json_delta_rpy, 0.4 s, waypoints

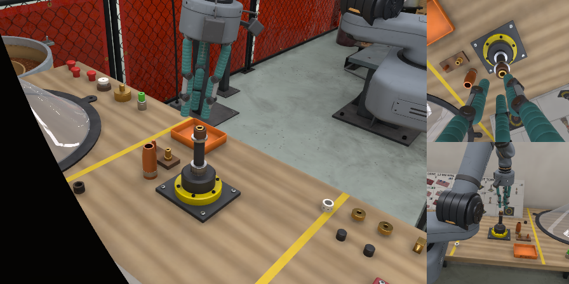R 414 410 204, 8 13 -99, -99 -9 -9, 28. Base. Camera 55 963 558, 42 -73 -55, -85 -52 4

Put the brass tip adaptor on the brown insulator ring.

{"arm": {"position": {"x": 73.3, "y": -31.2, "z": -31.9}, "rotation": {"roll": 0.1, "pitch": -13.5, "yaw": 29.7}}, "base": {"forward": -0.2, "left": 0.1, "turn_left": 0.0}}
